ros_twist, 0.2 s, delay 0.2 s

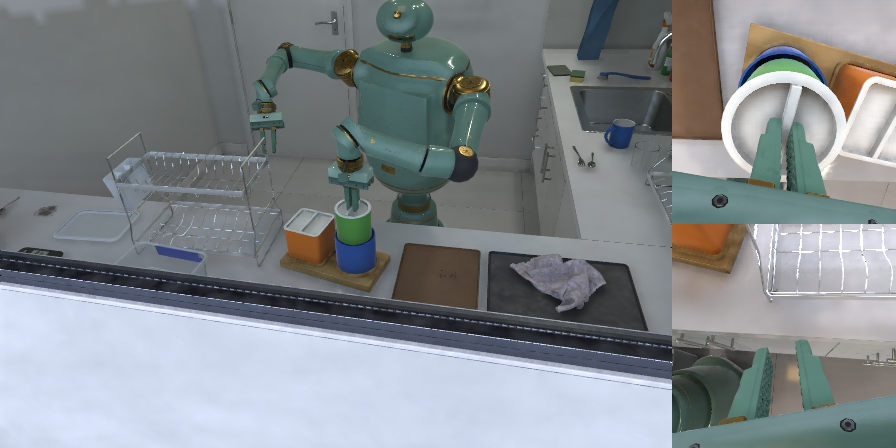R 406 -312 215, 41 41 -81, 71 -70 0, 22. L 503 170 231, 1 0 -100, 32 -95 0, 7. Base. Camera 1330 998 994, -55 -60 -57, -70 71 -7

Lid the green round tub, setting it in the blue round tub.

right_twist: {linear: {x: 0.000, y: 0.000, z: 0.000}, angular: {x: 0.00, y: 0.00, z: 0.00}}
right_gripper: {position: 0.022}
left_twist: {linear: {x: -0.003, y: 0.002, z: -0.013}, angular: {x: 0.00, y: 0.00, z: 0.00}}
left_gripper: {position: 0.000}
cmd_vel: {linear: {x: 0.000, y: 0.000}, angular: {z: 0.00}}
